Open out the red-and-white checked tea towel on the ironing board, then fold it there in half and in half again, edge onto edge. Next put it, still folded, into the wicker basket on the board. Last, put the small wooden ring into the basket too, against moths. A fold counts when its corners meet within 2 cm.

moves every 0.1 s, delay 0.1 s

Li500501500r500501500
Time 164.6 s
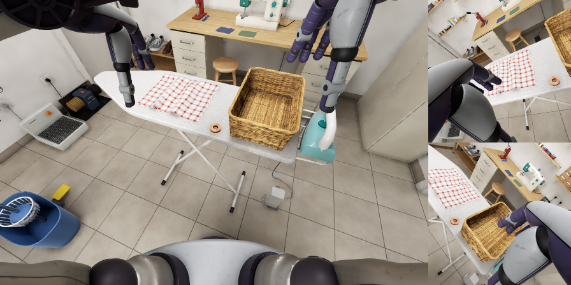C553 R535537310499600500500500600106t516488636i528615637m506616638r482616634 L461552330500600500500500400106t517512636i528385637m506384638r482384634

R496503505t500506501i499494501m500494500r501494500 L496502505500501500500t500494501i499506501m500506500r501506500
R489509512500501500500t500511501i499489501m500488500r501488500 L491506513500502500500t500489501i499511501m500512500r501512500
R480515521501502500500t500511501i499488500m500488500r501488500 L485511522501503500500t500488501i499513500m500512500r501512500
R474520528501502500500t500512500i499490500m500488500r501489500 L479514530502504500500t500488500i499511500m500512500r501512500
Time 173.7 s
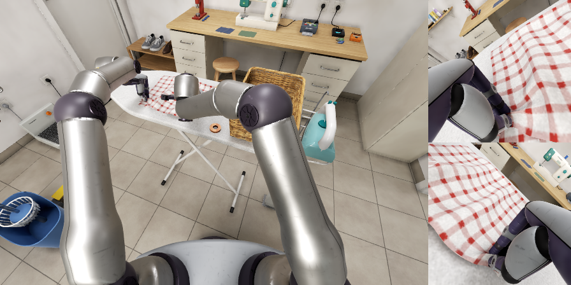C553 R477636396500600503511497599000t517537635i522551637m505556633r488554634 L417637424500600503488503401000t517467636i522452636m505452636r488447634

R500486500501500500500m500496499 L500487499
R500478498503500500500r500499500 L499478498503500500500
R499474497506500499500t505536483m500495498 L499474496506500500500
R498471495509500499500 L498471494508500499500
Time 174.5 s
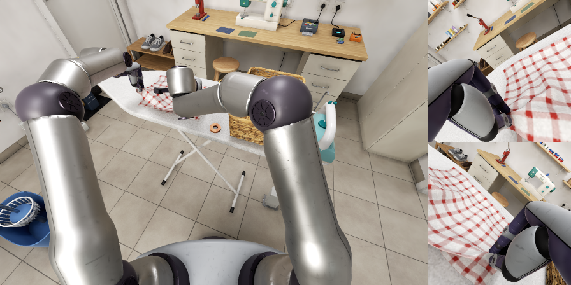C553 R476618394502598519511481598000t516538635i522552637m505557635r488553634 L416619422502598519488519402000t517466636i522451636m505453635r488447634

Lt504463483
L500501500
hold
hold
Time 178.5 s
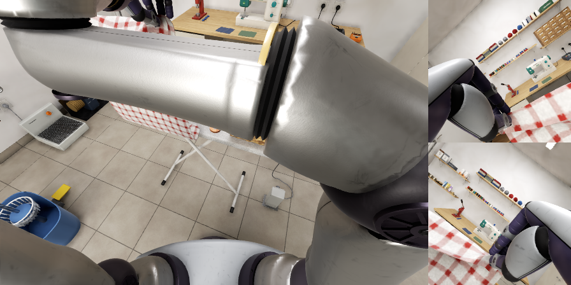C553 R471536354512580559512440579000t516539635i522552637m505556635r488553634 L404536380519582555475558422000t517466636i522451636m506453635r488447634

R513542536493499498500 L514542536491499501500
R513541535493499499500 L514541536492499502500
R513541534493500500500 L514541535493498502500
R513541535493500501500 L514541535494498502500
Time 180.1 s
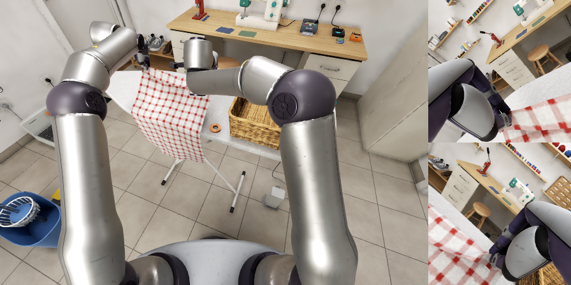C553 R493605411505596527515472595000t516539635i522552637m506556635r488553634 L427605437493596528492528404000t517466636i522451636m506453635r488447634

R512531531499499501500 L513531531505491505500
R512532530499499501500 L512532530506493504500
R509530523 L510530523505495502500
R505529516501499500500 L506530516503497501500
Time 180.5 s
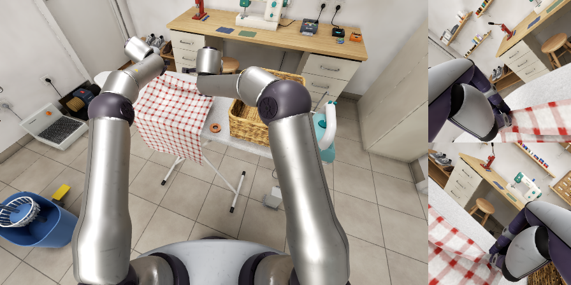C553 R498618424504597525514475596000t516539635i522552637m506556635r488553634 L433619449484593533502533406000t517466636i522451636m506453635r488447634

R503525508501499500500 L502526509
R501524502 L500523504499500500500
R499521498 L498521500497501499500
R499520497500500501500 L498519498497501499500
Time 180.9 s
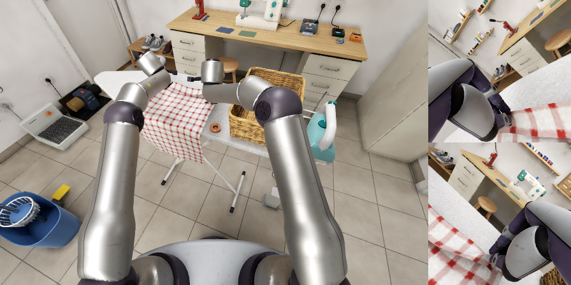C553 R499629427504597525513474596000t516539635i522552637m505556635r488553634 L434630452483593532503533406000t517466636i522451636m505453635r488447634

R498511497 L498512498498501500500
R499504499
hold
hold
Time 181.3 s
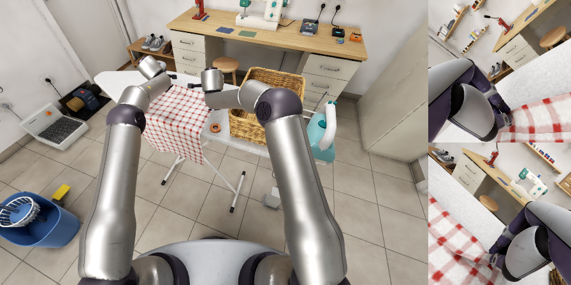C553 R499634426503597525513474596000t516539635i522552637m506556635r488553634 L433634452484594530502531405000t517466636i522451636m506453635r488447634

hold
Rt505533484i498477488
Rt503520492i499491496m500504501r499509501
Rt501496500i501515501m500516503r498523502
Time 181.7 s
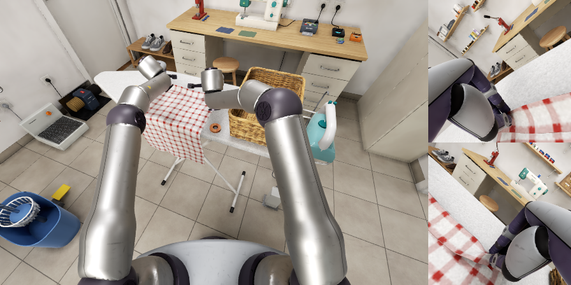C553 R499634426503597525513474596000t516539635i523553637m505556635r488553634 L433634452484594530502531405000t517466636i522451636m505453635r488447634

Rt501481502i503527502m500521503r498526501
Rt501475502i503530499r498522498
Rt500482502i502519499m500514501r499511498
Rt500494500i501507499m500509500
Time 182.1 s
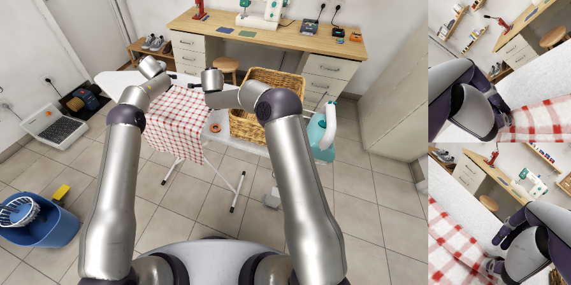C553 R499633426503597525513474596042t517521637i525582638m506578638r485583634 L433634452484594530502531405000t517466636i522451636m505453635r488447634

hold
Rr500501500
hold
hold
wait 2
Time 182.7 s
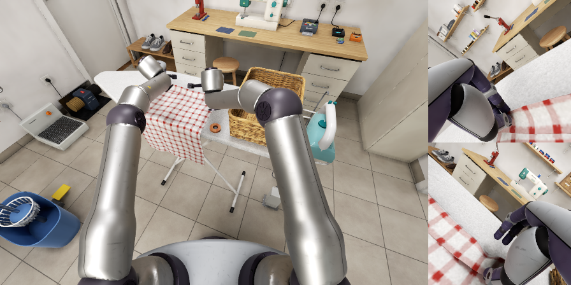C553 R499633426503597525513474596050t517518637i526585638m505585638r485585634 L433634452484594530502531405000t517466636i522451636m505453635r488447634

hold
hold
hold
R501500501
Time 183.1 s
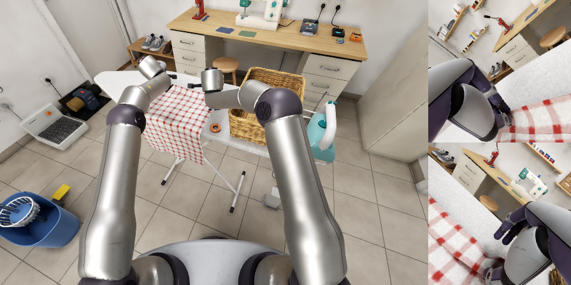C553 R499633426503597525513474596050t517518637i526585638m505585638r485585634 L433634452484594530502531405000t517466636i522451636m505453635r488447634

R504501505499500500500
R506502510497500500500
R507503513496500500500
R507503514
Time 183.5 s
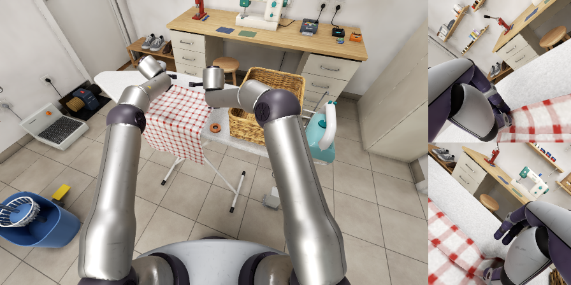C553 R500634429503597522513477597050t517518637i526585638m505585638r485585634 L433634452484594530502531405000t517466636i522451636m505453635r488447634

R509501517
R510500520
R510499522502500500500
R508495521503500500500
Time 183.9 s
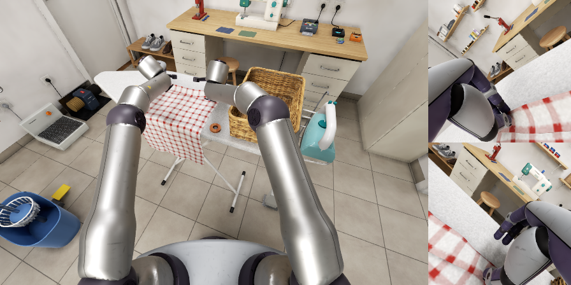C553 R504634436502598521513479597051t517518637i526585638m506585638r485585634 L433634452484594530502531405000t517466636i522451636m506453635r488447634

R502484513504501500500
R496473505504502500500
R494471501504502500500
R494479500
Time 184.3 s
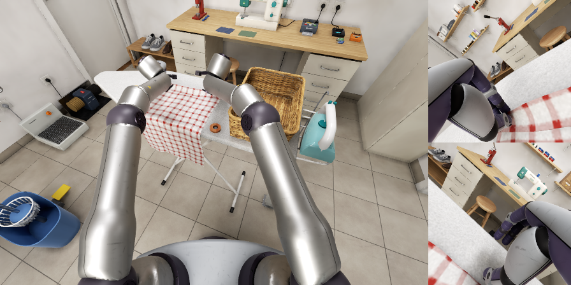C553 R505626441502597526515474595050t517518637i526585638m505585638r485585634 L433634452484594530502531405000t517466636i522451636m506453635r488447634

R498488500501501500500
hold
hold
hold
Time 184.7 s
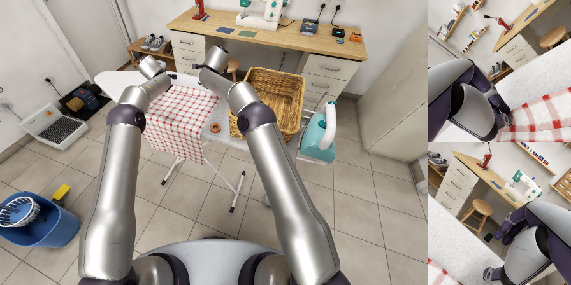C553 R504622441503596527516473595050t517518637i526585638m505585638r485585634 L433634452484594530502531405000t517466636i522451636m506453635r488447634

R497496489498499501500t500499500i500501500m500501500r500501500
R493492477496497502500t500498500i500502500m500502500r500502500 Lt503469487i499515492m500503497r500497500
R491487465495496503500r500502500 Lt501484495i501494501m500490501r499489501
R489488456493496504500 Lt500500501i502482502m500478502r499485501
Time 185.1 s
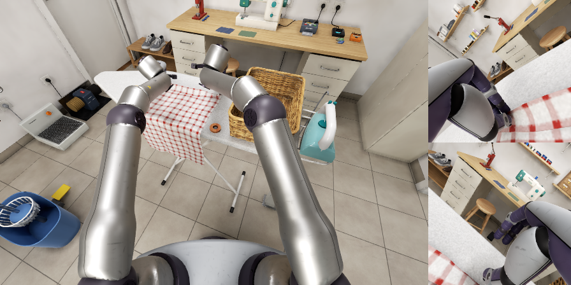C553 R501619432499597523513477597053t517517637i526586638m506587638r485587634 L433634452484594530502531405000t517463635i522448637m505450635r488443634

R488485451494496505500 Lt499507501i502480501m500482501r499484500
R487485450494496505500 Lt499512503i502483500m500484501r499490499
R488485449495496506500 Lt500506501i501492500m500493501
R488486449496497507500 Li500498500
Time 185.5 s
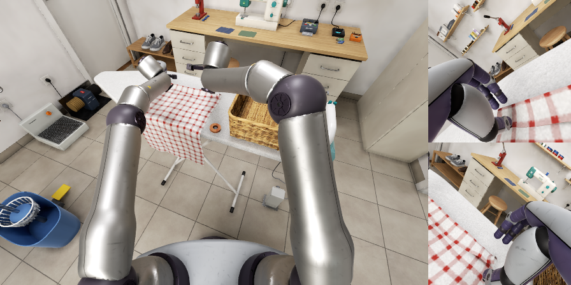C553 R495613410491598516509485599054t517516637i526587638m505587638r485587634 L433634452484594530502531405026t516470637i524427638m505428637r486427634

R486487450496498508500 Li500501500
R483490451495500508500 L500499500
R479495451495503507500 L499495500
R476499451495506507500 L499489499501499501500
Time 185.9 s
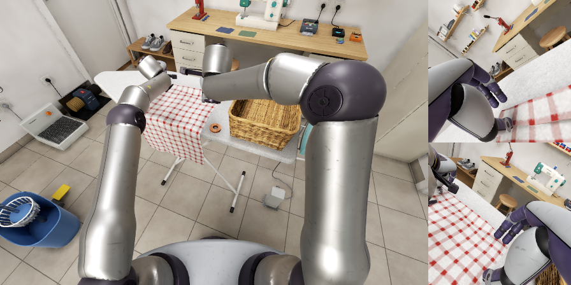C553 R487608389480597511511491599054t517516637i526587638m506587638r485587634 L433633452484594530502531405026t517470637i524427638m505427638r486427634

R475502453495508507500 L499487499501499502500
R474502454496508508500 L499487499501500502500
R473503454496507508500 L499488499
R476504457495506508500 L498488498
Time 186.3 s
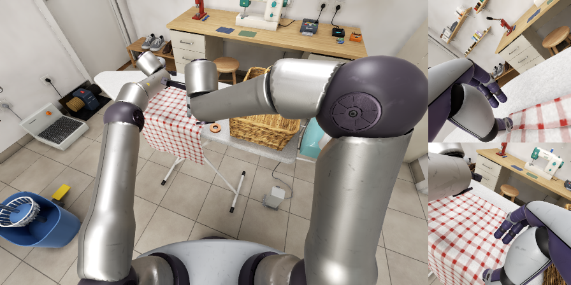C553 R476609369470595508522498597054t517516637i526587638m506587638r485587634 L433627451481593531502532405026t517470637i524427638m506427638r486427634

R483509468492504510500 L499491497500501500500
R491512481489503512500 L500494497499502500500
R497514491487501513500 L500497498499502499500
R500514496487500513500 L500497498499502499500
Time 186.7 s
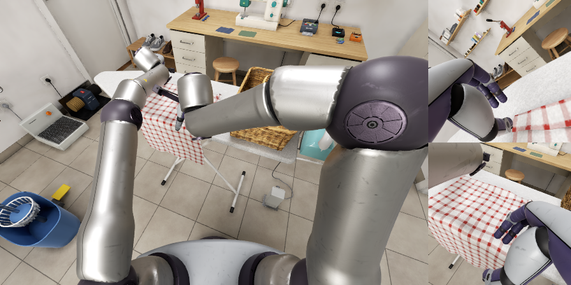C553 R470613358455589497526516595054t517516637i526587638m505587638r485587634 L432624450483593531500532405026t517470637i524427638m505427638r486427634

R501515498488500514500 L499498497499502499500
R501515498489501514500 L500499497499502498500
R502516498490502514500 L500499497499502498500
R502517497491503515500 L501499497499502499500
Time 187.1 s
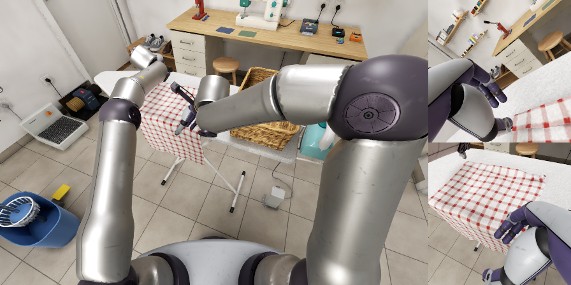C553 R470619357437576484521537590054t517516637i526587638m506587638r485587634 L432624449486594530498530405026t517470637i524427638m505427638r486427634

R502518497492503515500 L501499497499502499500
R501519496492504516500 L500500497499502498500
R501520495493506516500 L500499497499502498500
R501521494495508515500 L500499497499503499500
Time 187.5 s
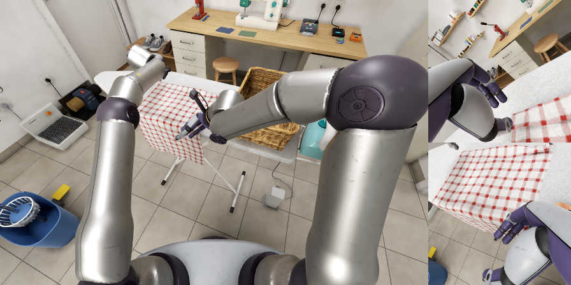C553 R470626355420556481516552584054t517516637i526587638m506587638r485587634 L433623448489595530495529404026t517470637i524427638m505427638r486427634

R500523494498510514500 L500499497500503499500
R500524493500512513500 L500498497500502498500
R499526491503513509500 L500499497499502498500
R499527491506514505500 L500500497499502499500
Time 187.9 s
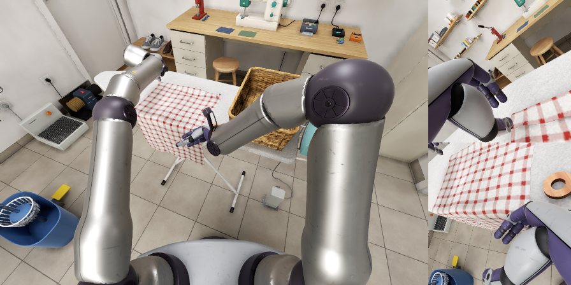C553 R469636352409540495520555581054t517516637i526587638m506587638r485587634 L433623447492595529492529405026t517470637i524427638m505427638r486427634

R499525492509514500500 L501500496499502499500
R499522493510513496500 L502499496500502498500
R498520493511512493500 L503499495499503498500
R497518493512510491500 L504499494499503498500
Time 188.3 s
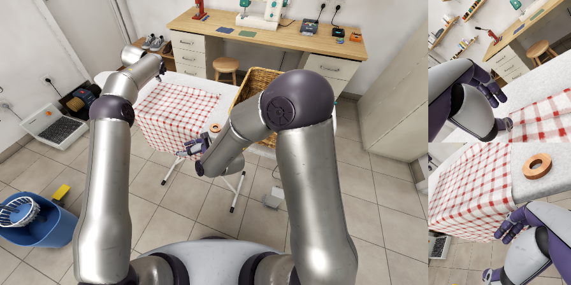C553 R469646350412543519538541583054t517516637i526587638m506587638r485587634 L434623445495596529490528405026t517470637i524427638m505427638r486427634

R497515494512509490500 L508500492498503498500
R497514494512508489500 L511501489497503498500
R497515495512508488500 L514502488497503498500
R498515495511507489500 L515502488497502498500
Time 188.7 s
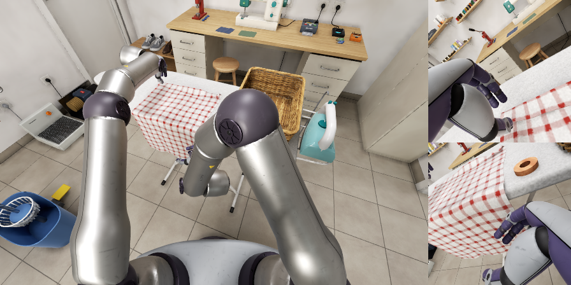C553 R469653348424552538553517583054t517516637i526587638m506587638r485587634 L438623441499597526486525404026t517470637i524427638m506427638r486427634

R503520495512507490500 L516502488497502498500
R510527496513506492500 L516501488497502498500
R519536499511504497500 L515503489497502498500
R527543501509502504500 L515503489497502499500
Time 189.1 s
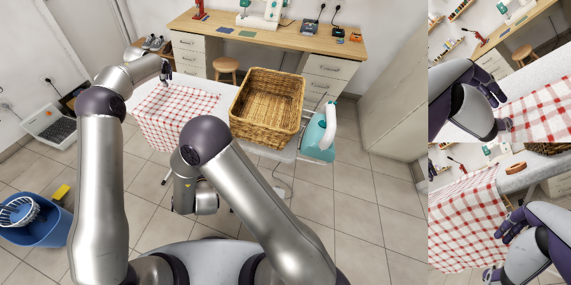C553 R474665348434552554561497579054t517516637i526587638m505587638r485587634 L445624435502598522484522404026t517470637i524427638m505427638r486427634

R530547502507501510500 L514502489497502499500
R531547504506502514500 L513501489497502499500
R529543511505502514500 L508501493498501499500
R527540518504502512500
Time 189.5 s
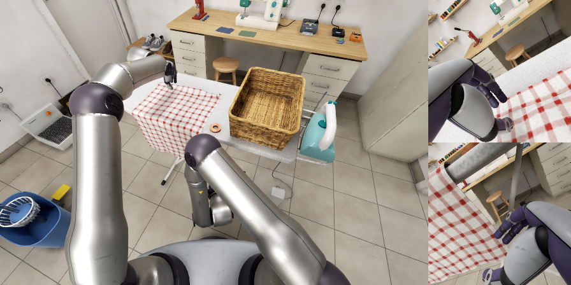C553 R487683350427535559563499578054t517516637i526587638m506587638r485587634 L450625431504598518482519403026t517470637i524427638m506427638r486427634

R521531519504502509500
R515521515503501506500
R508512508
R503504503
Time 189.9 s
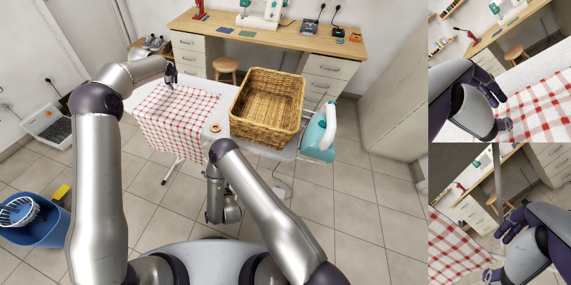C553 R493693356425526561564502577054t517516637i526587638m506587638r485587634 L450625431504598518482518403026t517470637i524427638m505427638r486427634

hold
hold
R500500500501500500500 L511501498499499501500t500503500i500497500m500497500r500497500
L523502496498497503500t500509500i501491500m500492500r499491500
L535503493498496504500t500513500i501487500m500487500r499488500
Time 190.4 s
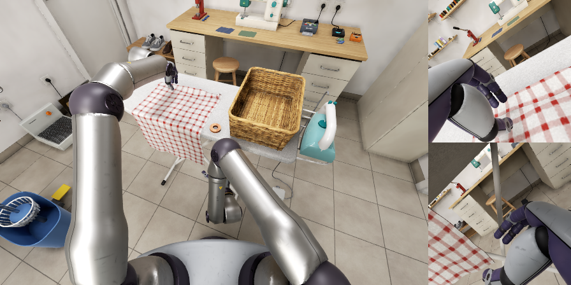C553 R493693356425525562564502577054t517516637i526587638m505587638r485587634 L453625430503599517483517403030t517471637i525426638m505425638r486425634

L541504491499496504500r499490500
L547503490501496503500t500506500
L547503490503496502500
L547504490505497500500r500499500
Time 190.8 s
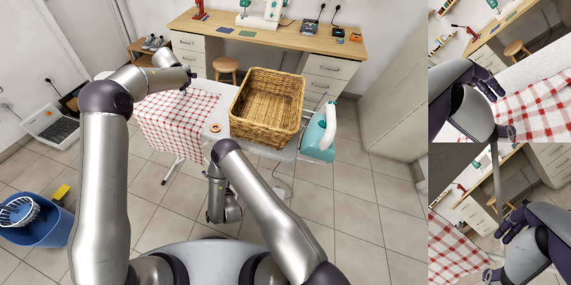C553 R493693356425525562564502577054t517516637i526587638m506587638r485587634 L471626426496599516488516402053t516483637i526414638m506414638r485414634

L545505491506498498500
L535507495506500496500
L526510499504501496500
L517514504502502496500
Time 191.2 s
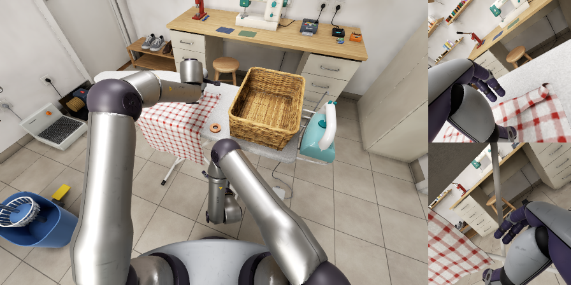C553 R493693356425525562564502577054t517516637i526587638m506587638r485587634 L488629424498597524491524403054t516484637i526414638m505413638r485413634

L512515509501503497500
L507512512
L507507512500501499500
L505503512
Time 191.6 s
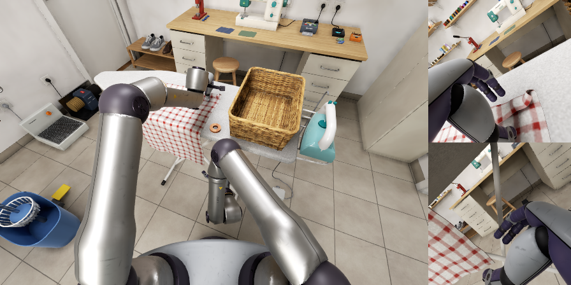C553 R493693356425525562564502577054t517516637i526587638m506587638r485587634 L494634427502597525489525404054t516484637i526414638m506413638r485413634

L504500511
L504499510
L504499510
L504497508
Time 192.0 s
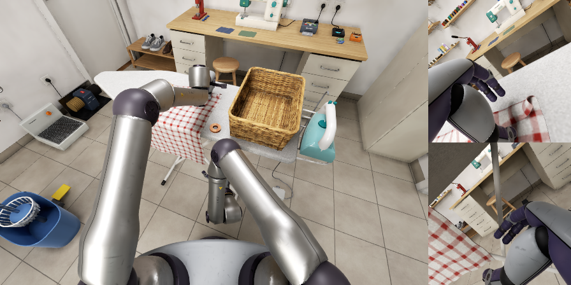C553 R493693356425525562564502577054t517516637i526587638m506587638r485587634 L496635432502597525489525404054t516484637i526414638m506413638r485413634

L503495507
L502495506
L502495506500500501500
L502495505
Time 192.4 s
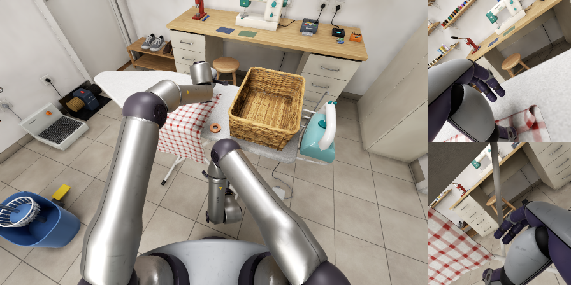C553 R493693356425525562564502577054t517516637i526587638m506587638r485587634 L497633435502597525489525404054t516484637i526414638m505413638r485413634

L503495505
L502495506
L502495506
L502496507501500499500
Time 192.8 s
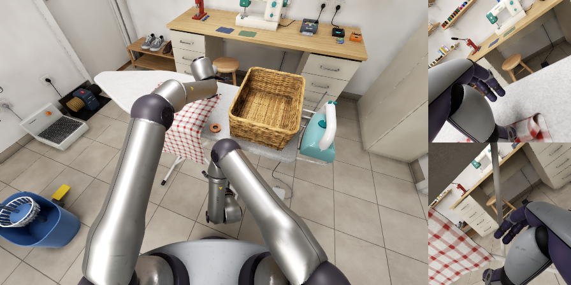C553 R493693356425525562564502577054t517516637i526587638m505587638r485587634 L498631437502597525488525404054t516484637i526414638m506413638r485413634

L503496508
L504499511503500499500
L505500514505499499500
L500498514505499500500
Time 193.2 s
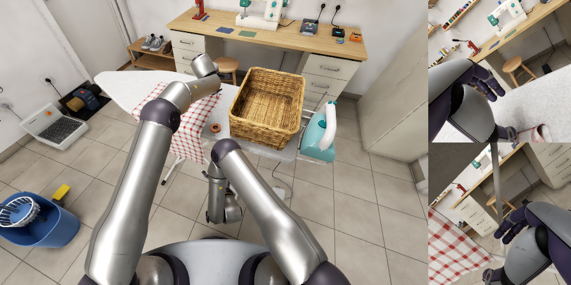C553 R493693356425525562564502577054t517516637i526587638m505587638r485587634 L499630441503596528489528405054t516484637i526414638m506413638r485413634

L496494512504499500500
L487488507
L481482501500500500500
L479480498
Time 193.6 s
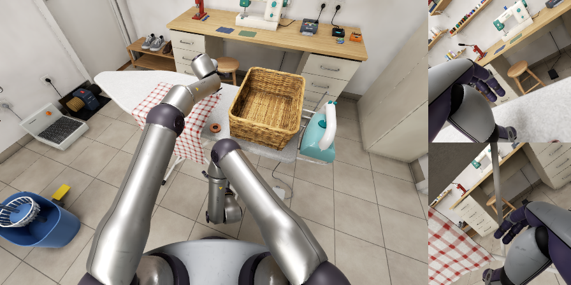C553 R493693356425525562564502577054t517516637i526587638m505587638r485587634 L496626445503595532490532406054t516484637i526414638m506413638r485413634

L483484498499501500500
L490491499
hold
L499499500
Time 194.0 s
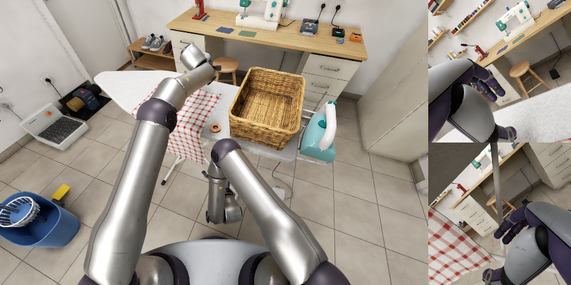C553 R493693356425525562564502577054t517516637i526587638m506587638r485587634 L490621444504595531489531406054t516484637i526414638m505413638r485413634

hold
hold
L490498495498501500500
L478496490496502501500
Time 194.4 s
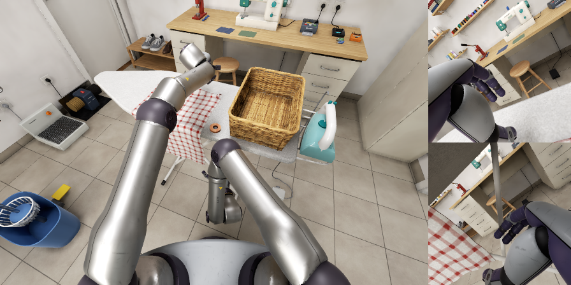C553 R493693356425525562564502577054t517516637i526587638m506587638r485587634 L489621444503595531489531406054t516484637i526414638m506413638r485413634

L464494484494503501500
L457494480493505500500
L451492478494505499500
L451492476495505499500
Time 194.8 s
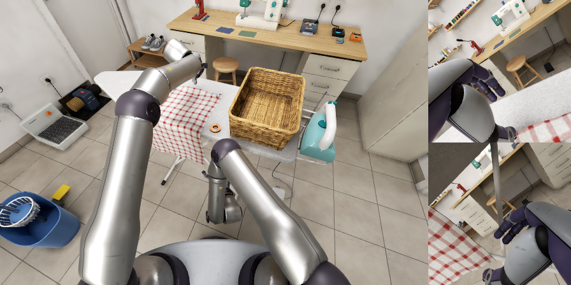C553 R493693356425525562564502577054t517516637i526587638m506587638r485587634 L473618437504597523483523404054t516484637i526414638m505413638r485413634

L452492476496504498500
L451492477497503498500
L450493476498503497500
L452493476498503497500
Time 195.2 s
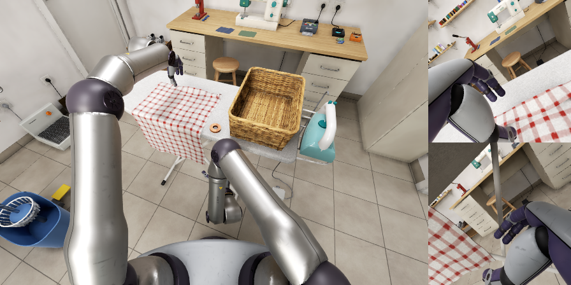C553 R493693356425525562564502577054t517516637i526587638m506587638r485587634 L452614427508598518479520404054t516484637i526414638m506413638r485413634

L451496475496502497500
L453500474494502496500
L452503473492502494500
L453504473491502493500
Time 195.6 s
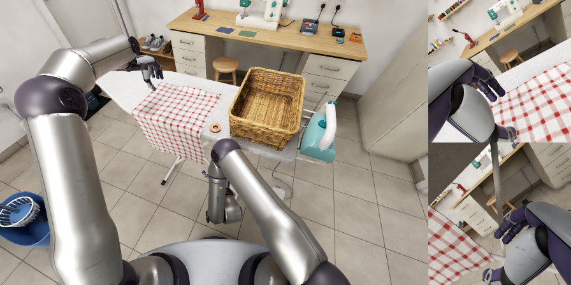C553 R493693356425525562564502577054t517516637i526587638m506587638r485587634 L431613415515598512477515404054t516484637i526414638m505413638r485413634

L453505473492503493500
L452505472494504492500
L452506471496505490500
L453508472498504489500
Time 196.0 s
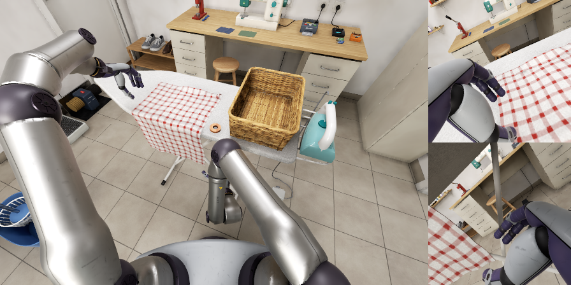C553 R493693356425525562564502577054t517516637i526587638m506587638r485587634 L411615403526596502473509404054t516484637i526414638m505413638r485413634

L457515474499502487500
L465523478499499486500
L475530483498494485500
L486532488497491485500
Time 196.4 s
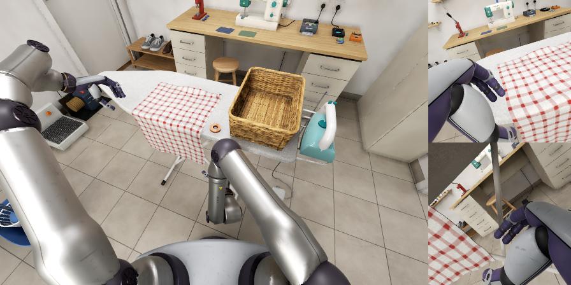C553 R493693356425525562564502577054t517516637i526587638m506587638r485587634 L395622392545590501475513404054t516484637i526414638m505413638r485413634

L490533491497489486500
L490532491497488486500
L490532491497488487500
L491532491496488487500
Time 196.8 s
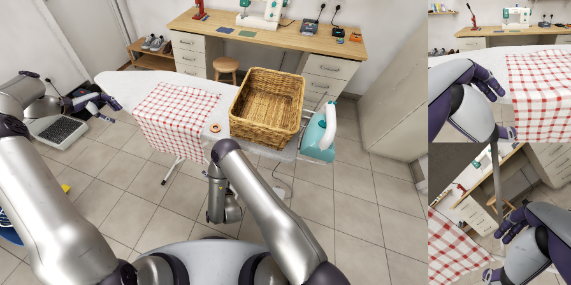C553 R493693356425525562564502577054t517516637i526587638m505587638r485587634 L391636388562578506494513401054t516484637i526414638m506413638r485413634

L492531491496488487500
L491531491496488488500
L492531491496487488500
R499500501 L493532492497487489500
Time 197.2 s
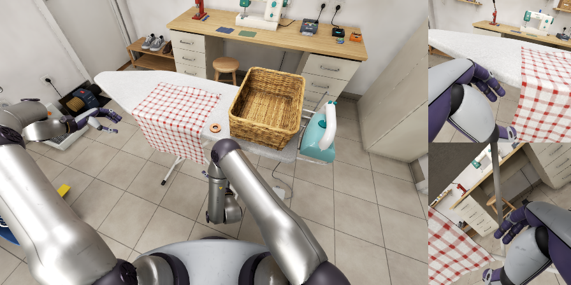C553 R493693356425525562564502577054t517516637i526587638m505587638r485587634 L388649385574566514514506401054t516484637i526414638m506413638r485413634

R494500504 L496540498497489489500
R488500507501500500500 L500548505498492489500
R486500509502500501500 L504553511500495490500
R485500509 L506553514501496492500
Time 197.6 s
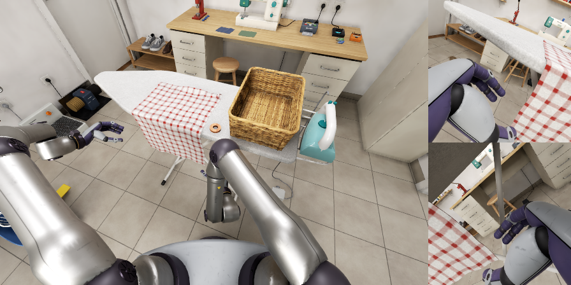C553 R490693359425524562564501577054t517516637i526587638m506587638r485587634 L388666385581554523529499404054t516484637i526414638m505413638r485413634

R485500509501500501500 L508552515502496493500
R485500509501500501500 L507548514503496494500
R486500509501500501500 L506540512503497496500
R487500508501500501500 L504529509503498498500
